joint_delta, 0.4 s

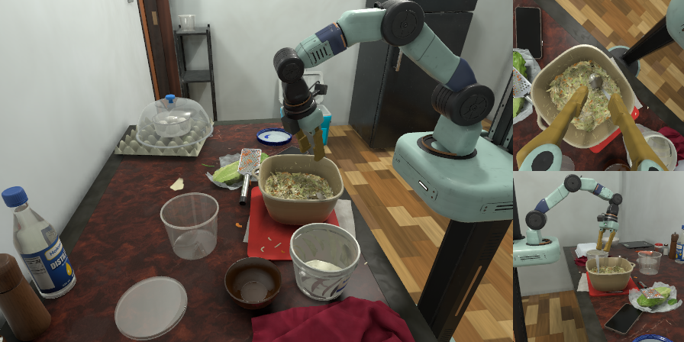R joints 4 40 78 -13 80 -28, 341 -73 936, -33 -21 -92, -47 88 -3, 34. Torso joints 708. Camera 534 583 1281, -8 -85 -51, -100 10 -1

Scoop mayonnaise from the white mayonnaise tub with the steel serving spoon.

R531488522566482622500
